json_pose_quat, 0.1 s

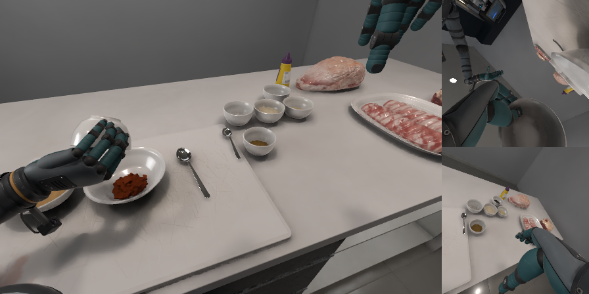R 441 -3 369, 0 0 -100, 100 0 0, 96, tips 15 -12 123, 21 106 124, 4 106 125, -13 107 122, -28 104 102. L 324 355 197, 98 12 19, -10 99 -9, 0, tips 17 -41 123, 21 -54 126, 4 -49 122, -11 -44 120, -28 -50 109. Camera 129 41 431, 69 34 -64, 45 -90 0
{"right": {"position": [0.441, -0.003, 0.369], "rotation": [0.000, -0.708, -0.707, 0.001], "gripper": 0.096, "thumb": [0.015, -0.012, 0.123], "index": [0.021, 0.106, 0.124], "middle": [0.004, 0.106, 0.125], "ring": [-0.013, 0.107, 0.122], "little": [-0.028, 0.104, 0.102]}, "left": {"position": [0.324, 0.355, 0.197], "rotation": [0.771, -0.068, 0.633, 0.010], "gripper": 0.000, "thumb": [0.017, -0.041, 0.123], "index": [0.021, -0.054, 0.126], "middle": [0.004, -0.049, 0.122], "ring": [-0.011, -0.044, 0.120], "little": [-0.028, -0.050, 0.109]}}

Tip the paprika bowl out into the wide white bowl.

{"right": {"position": [0.442, -0.003, 0.369], "rotation": [0.000, -0.708, -0.707, 0.000]}, "left": {"position": [0.330, 0.355, 0.192], "rotation": [0.725, -0.105, 0.680, -0.011], "thumb": [0.012, -0.067, 0.110], "index": [0.019, -0.029, 0.113], "middle": [0.005, -0.043, 0.118], "ring": [-0.011, -0.045, 0.120]}}
